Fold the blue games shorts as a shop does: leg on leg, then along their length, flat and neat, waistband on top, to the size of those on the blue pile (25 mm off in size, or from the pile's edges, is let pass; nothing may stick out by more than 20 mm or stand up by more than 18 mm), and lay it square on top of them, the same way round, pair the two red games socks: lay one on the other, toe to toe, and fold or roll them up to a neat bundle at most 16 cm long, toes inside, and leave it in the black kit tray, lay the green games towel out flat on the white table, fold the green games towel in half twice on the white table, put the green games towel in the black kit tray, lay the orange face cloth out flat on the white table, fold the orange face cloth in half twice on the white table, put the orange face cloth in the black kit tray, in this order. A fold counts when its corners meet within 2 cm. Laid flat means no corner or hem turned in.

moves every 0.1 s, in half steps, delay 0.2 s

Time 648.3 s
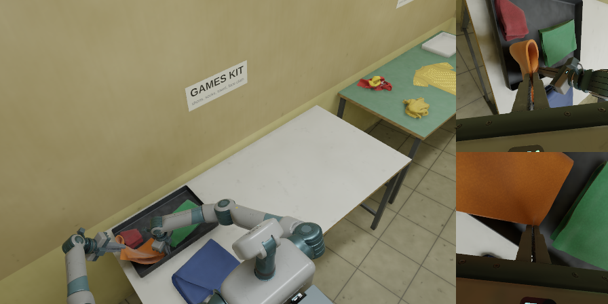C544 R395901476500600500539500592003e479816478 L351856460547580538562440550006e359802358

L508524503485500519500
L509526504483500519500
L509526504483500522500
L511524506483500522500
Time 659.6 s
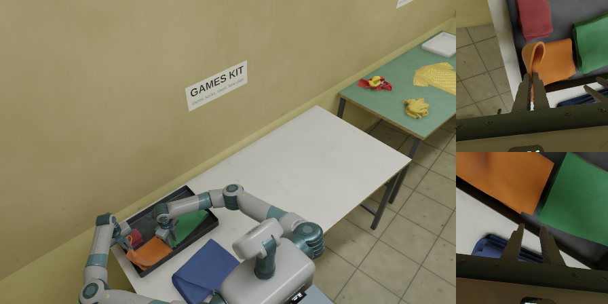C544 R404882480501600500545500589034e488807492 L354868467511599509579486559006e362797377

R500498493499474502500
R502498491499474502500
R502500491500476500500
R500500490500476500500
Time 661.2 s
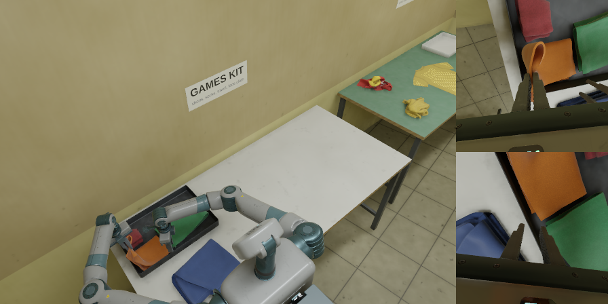C544 R402883474500600500486500599034e486807490 L354868467511599509579486559006e362797377

R498500489500476500500
R498502489500476500500
R500502487500474500500
R498502486500474500500
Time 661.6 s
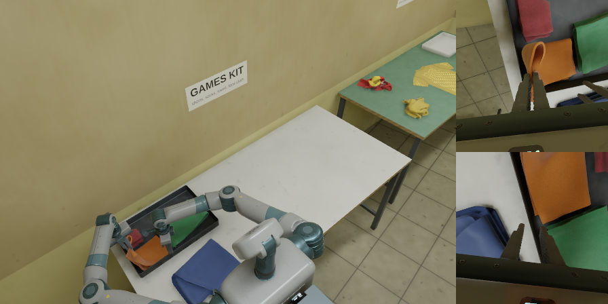C544 R401883473501600500472500596034e484806489 L354868467511599509579486559006e362797377

R498502486500476500500
R497504488500476500500
R498506489499476502500
R497508490500476503500
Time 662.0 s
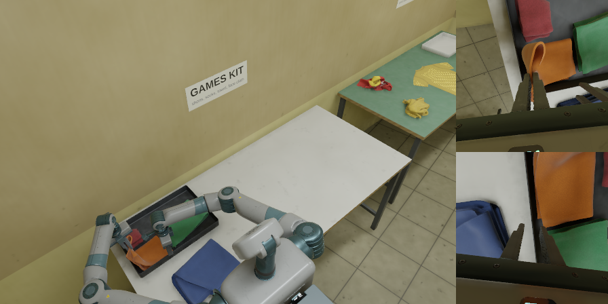C544 R401884471501600500459500591034e483806488 L354868467511599509579486559006e362797377

R499508492502474501500
R500510493500476500500
R501520496500482500500
R501532496
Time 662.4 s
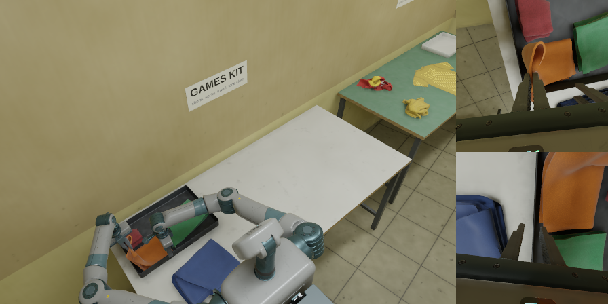C544 R400885469500600500446500584034e483807487 L354868467511599509579486559006e362797377

R500546497
R501552498
R503546500e493522482
R503532500
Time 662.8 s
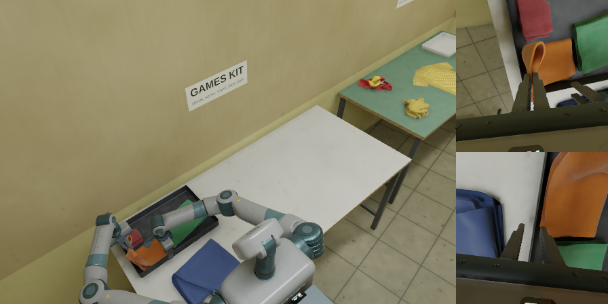C544 R399890468500600500440500580034e482810485 L354868467511599509579486559006e362797377

R503516500
hold
hold
hold
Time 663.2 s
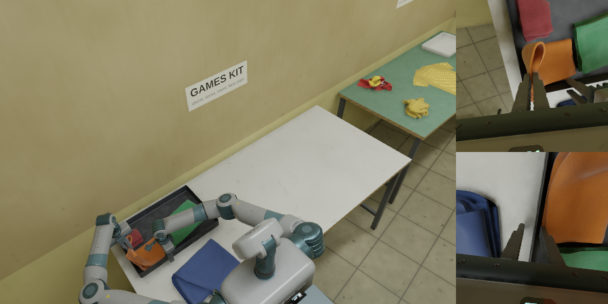C544 R399897468500600500440500580034e482813483 L354868467511599509579486559006e362796377

R504504501
R504510501
R503516500
R503516500
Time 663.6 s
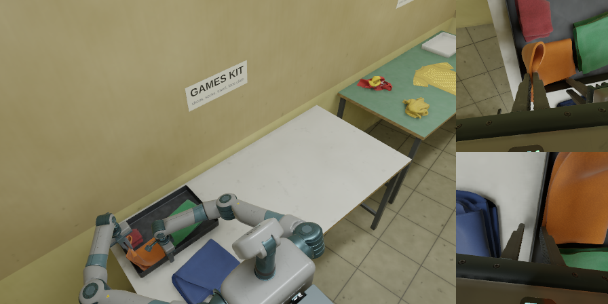C544 R399898468500600500440500580034e482813483 L354868467511599509579486559006e362796377

R503512500
R503506500
hold
hold
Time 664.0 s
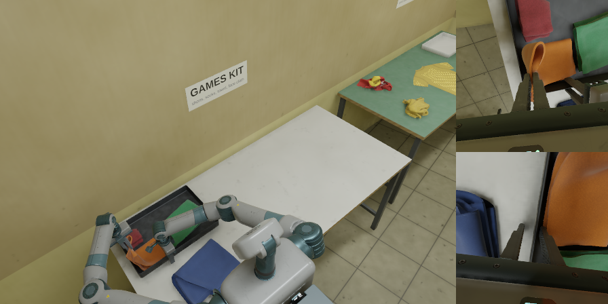C544 R399901469500600500440500580034e482815482 L354868467511599509579486559006e362796377

L504494498501500498500
L502492497502500497500
L502486494505500494500
R503500500 L502480491507500490500
L501474488511500486500
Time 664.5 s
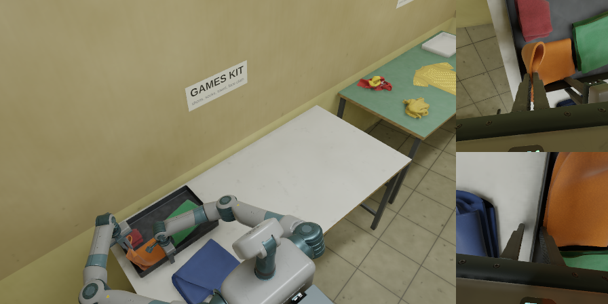C544 R399901469500600500440500580034e482815482 L354868467512599509579485559006e362797376

L501472488513500482500
L501472488515500481500
L502472487515500481500
L500472487515500481507
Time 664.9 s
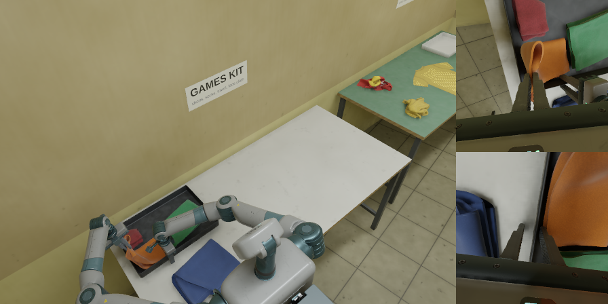C544 R399901469500600500440500580034e482815482 L354864465519597515578476558006e360797372

L498472486515500481500
L498474486515500481500
L498476486515498481500
L498478486515498481500
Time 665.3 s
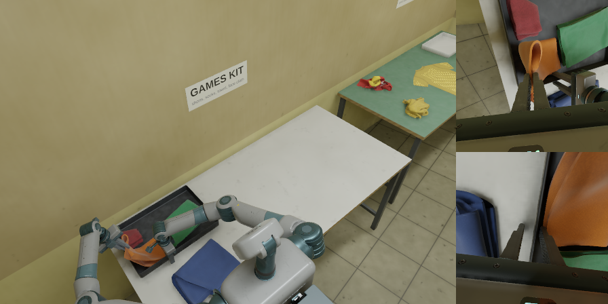C544 R399901469500600500440500580034e482815482 L353860463531592524574461555006e359798365

L498476486515498481500
L498480486513498482500
L497482488514500485500
L499486492511500488500
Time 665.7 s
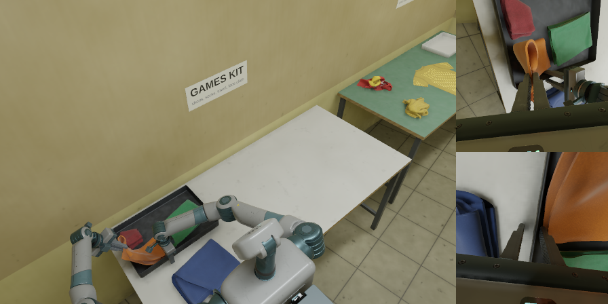C544 R399901469500600500440500580034e482815482 L353857461540587531569450553006e359800361

L499490494506500492500
L502494497
hold
hold
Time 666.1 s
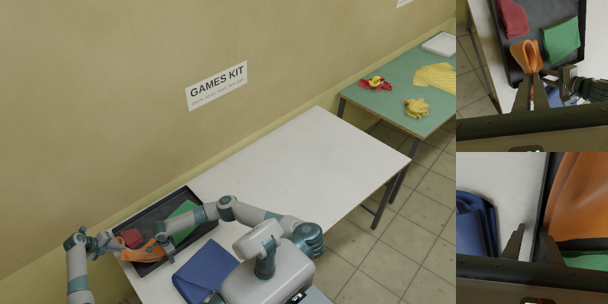C544 R399901469500600500440500580034e482815482 L352855459546581536564442549006e358801358

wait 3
L504494501
L506492502500504500500
L508486506500508500500
L510482510499512502500
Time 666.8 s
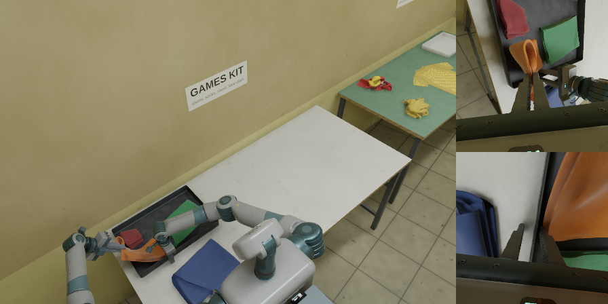C544 R399901469500600500440500580034e482815482 L352854459546581536564441550006e358801358

L512478511499514504500
L513478512499514504500
L513476512498514503500
L512478511498514503500
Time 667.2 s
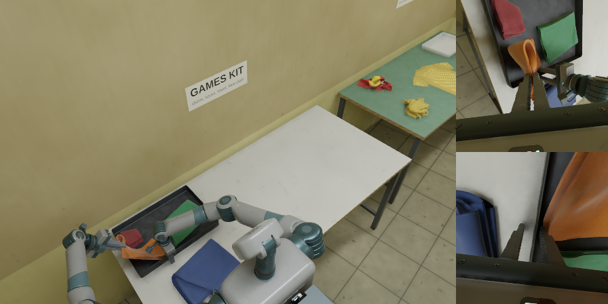C544 R399901469500600500440500580034e482815482 L353852461548581533567442546006e359800361

L510482510498512503500
L508486506
hold
L504496501500502500500
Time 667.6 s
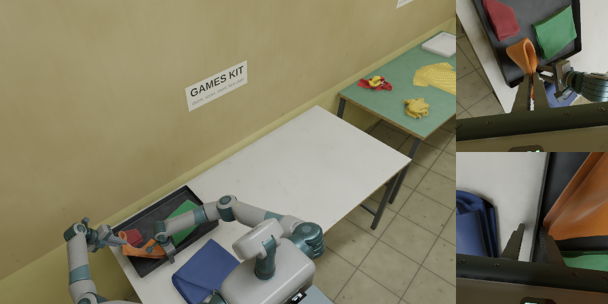C544 R399901469500600500440500580034e482815482 L354849463549583528572444541006e359798367

hold
hold
hold
hold
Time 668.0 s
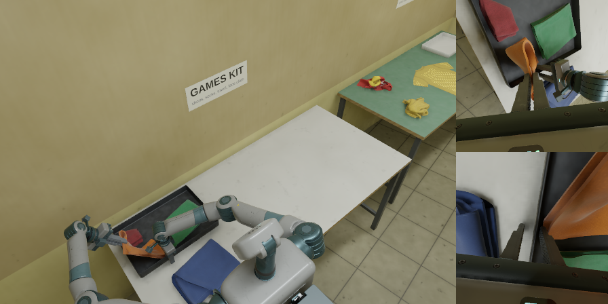C544 R399901469500600500440500580034e482815482 L355848463549583527572444540006e360797368

L506498499
L507498500
L512500504500500503500
L517502508499498504500
L523504510498498506500
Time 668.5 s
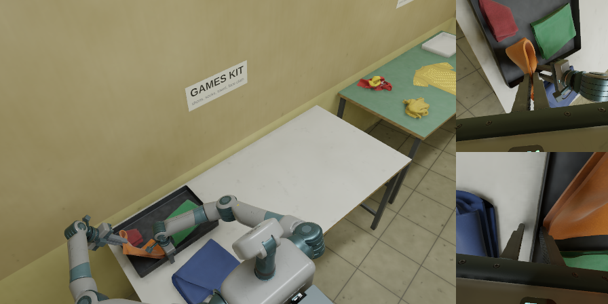C544 R399901469500600500440500580034e482815482 L355848463549583527573444540006e360797368

L526504512496498505500e502494511
L528504513496498505500
L529502515496498505500
L529502515498498506500
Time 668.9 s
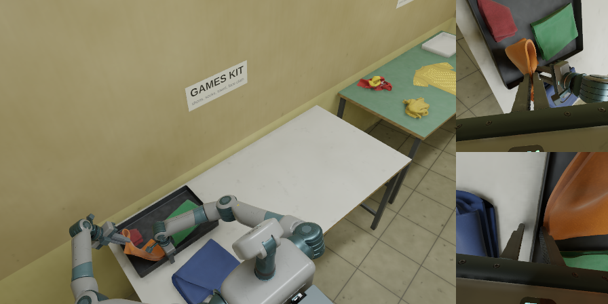C544 R399901469500600500440500580034e482815482 L359849466546585527574447542006e359797368

L528502516498498506500
L526502515498496506500
L528500513496496505500
L526500512
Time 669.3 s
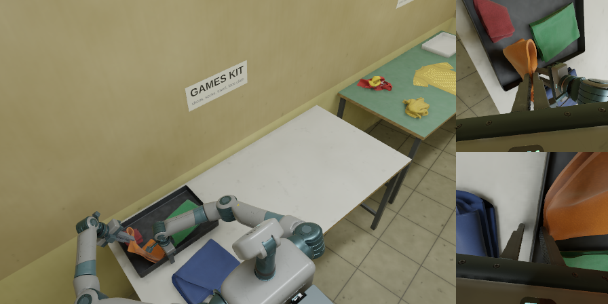C544 R399901469500600500440500580034e482815482 L363850468543587526575450544006e360797369

L523500513498498503500
L518500509498498503500
L515498507
hold
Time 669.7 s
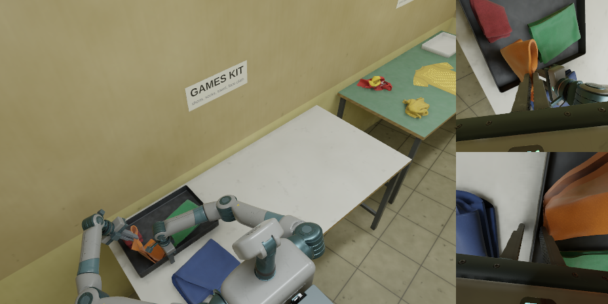C544 R399901469500600500440500580034e482815482 L366851470541588525575452546006e360797370

hold
hold
hold
L503498500
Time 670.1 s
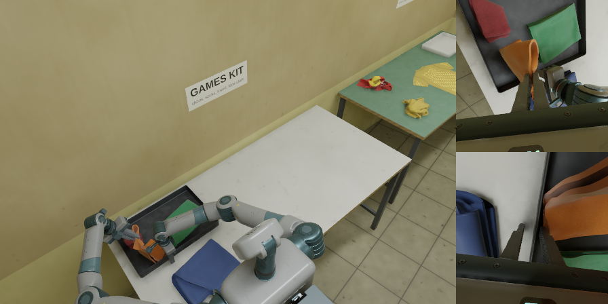C544 R399901469500600500440500580034e482815482 L368851471540588525575453546006e360797371

hold
R503496500
R503488500
R503478500
R503464500
R503452500
R503442500
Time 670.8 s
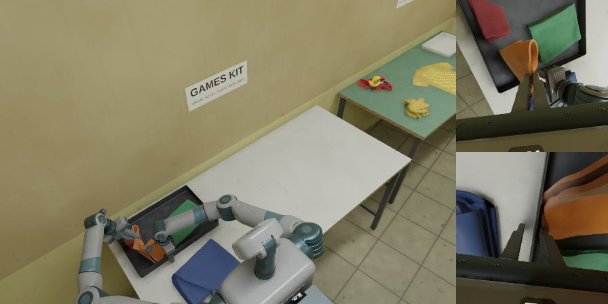C544 R399899469500600500440500580034e482814483 L367851471540588525575453546006e360797371

R504442498
R503446500
R504464498
hold
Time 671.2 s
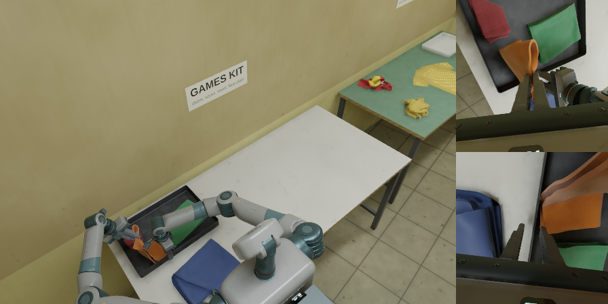C544 R399890469500600500440500580034e482810485 L368851471540588525575453546006e360797371

hold
R503496500
hold
hold
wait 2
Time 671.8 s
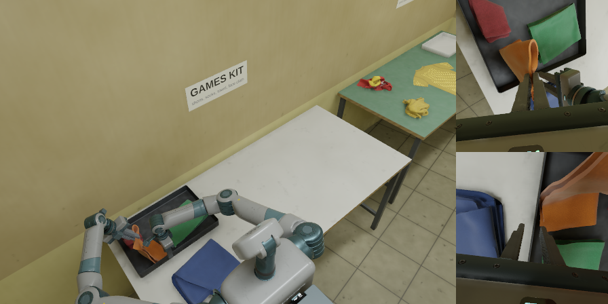C544 R399887469500600500440500580034e482808486 L367851471540588525575453546006e360797371

R503498500
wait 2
L503496500
R503496500e494498498 Le502504507
Re494500498 Le500508507
Re494508501 Le500514507
Re496516502 Le500518507
Re495520504 Le500524510
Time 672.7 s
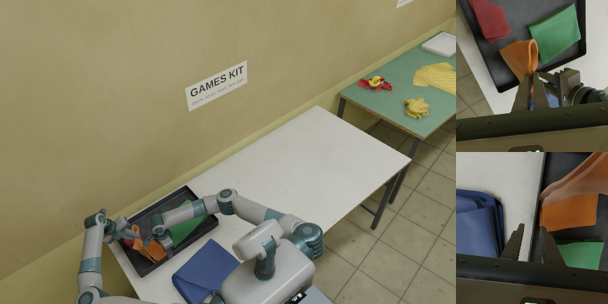C544 R399887469500600500440500580034e482808486 L367851471540588525575453546006e360797371

Re495522504 Le500526510
Re495522504 Le500528510
R503498500e496524502 Le500528510
Re494522501 Le502526511
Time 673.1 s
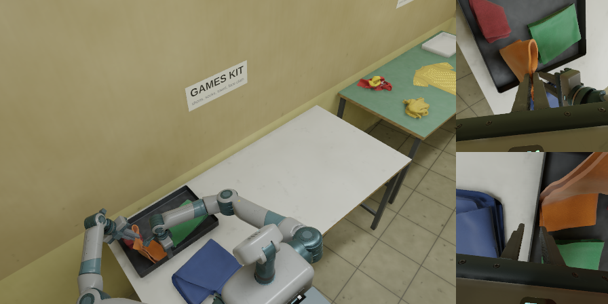C544 R399887469500600500440500580034e482810488 L367851471540588525575453546006e360801371

Re496522499 Le502524511
Re496518499 Le502520511
R503498500e496516499 L503498500e503516510
R503500500
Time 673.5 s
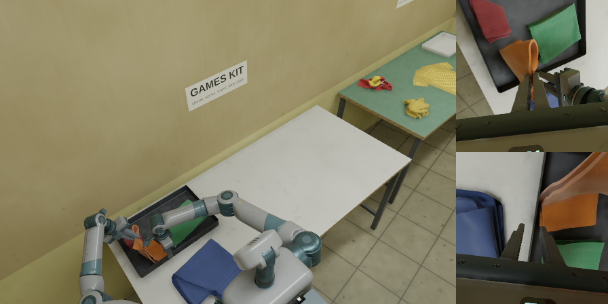C544 R399887469500600500440500580034e482815489 L367851471540588525575453546006e359806372

hold
hold
hold
R499498502499498502529
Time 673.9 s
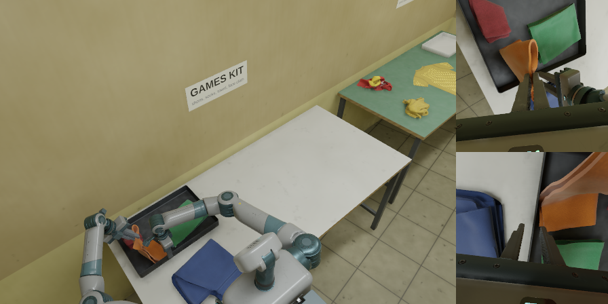C544 R399887469500600500440500580034e482816489 L367851471540588525575453546006e359807372

R491496506496494505500
R478494513493490510500 L503498500500498500500
R466492522488486513500 L501498498
R458492529484484518500 L500498500501498498500
R452494534480480523500 L498500499501498498500
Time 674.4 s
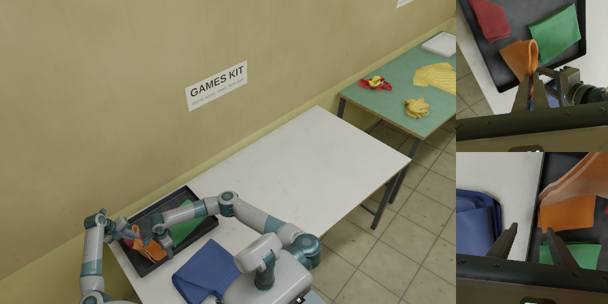C544 R397887469498600498438500578063e482816489 L367851471540588525575453546006e359807372

R452496536479478524500 L498500499501496498500
R454496538479478524500 L498500499
R455502536477478523500 L498498499501496498500
R459512534479478521500
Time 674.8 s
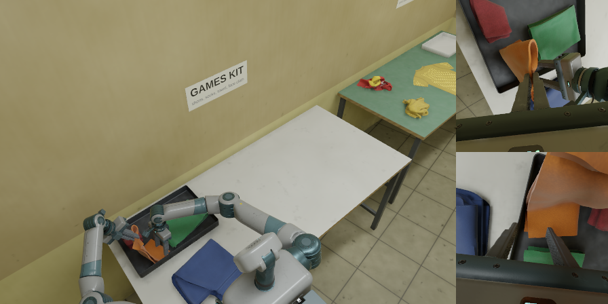C544 R389886475488598487429501571063e483818489 L367851471541588526574452547006e359807371

R467524530481480518500 L498498499
R474532521485484513500 L498500499500498500500
R486534512490490510500 L501500498500498500500
R492530504 L501498498
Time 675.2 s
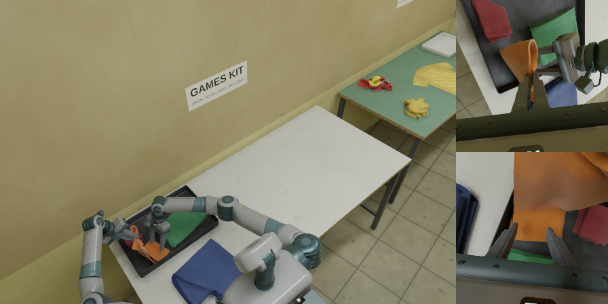C544 R382888481479594472421501561063e480822486 L366851471541587527572451548006e359807371

R499520502
hold
hold
R506498499
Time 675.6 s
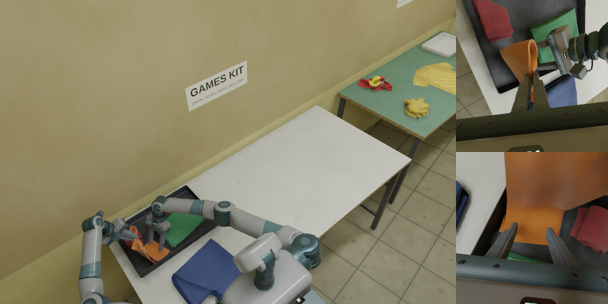C544 R379893483477591466418500557063e476824480 L366851471541587528572451549006e359808370

hold
hold
R504502498
R504508498
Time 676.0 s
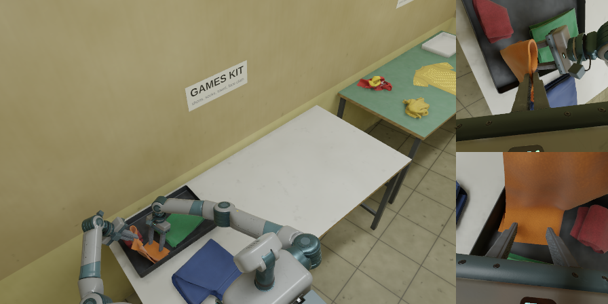C544 R379894483477591467418500557063e476824481 L366851471541587528572451549006e359808370

R504516498
R505520496
R507518498
R505512496
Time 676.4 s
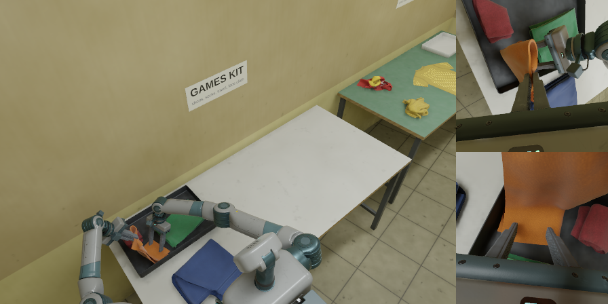C544 R379896483477591467418500557063e476825479 L366851471541587528572451549006e359808370

hold
hold
hold
hold
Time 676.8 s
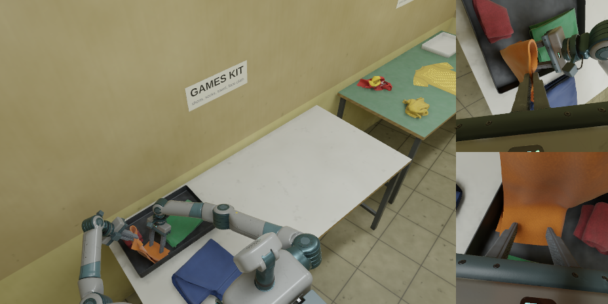C544 R379898483477591467418500557063e475826478 L366851471541587528572451549006e359808370

hold
R507498498
R508498496
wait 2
R507498498
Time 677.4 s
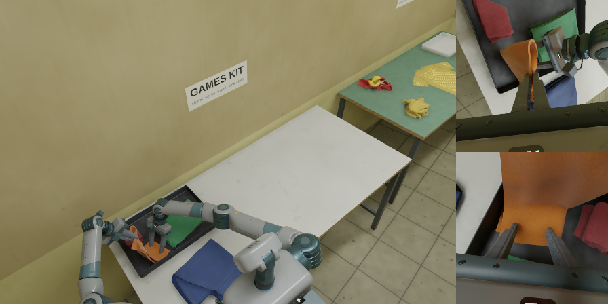C544 R379898483477591467418500557063e476826479 L366851471541587528572451549006e359808370

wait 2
R506498499
R506498502500504500500
R506498505500508500500 L503498502
R506498509500512500500
R506498512500516500500 L502498504
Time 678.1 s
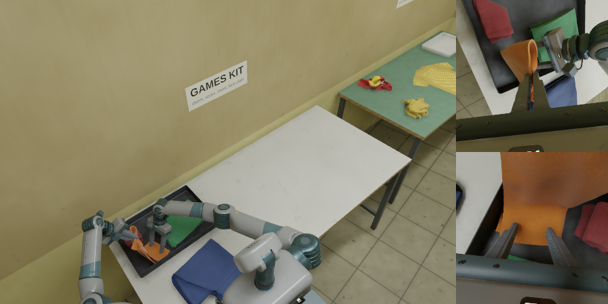C544 R379898483477591467418500558063e476826479 L366851471541587528572451549006e359808370

R505498514499518502500
R505498514499520502500 L502496504
R505498514500520500500e513500512
R505498514500518500500 L502496504
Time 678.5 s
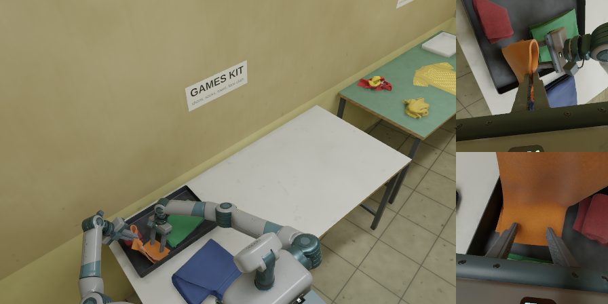C544 R379898485474591469424500565063e480828483 L365851471541587528572451549006e359808371

R503498512500516500500
R506498509500512500500 L502498501
R505498506500510500500 L502498501
hold
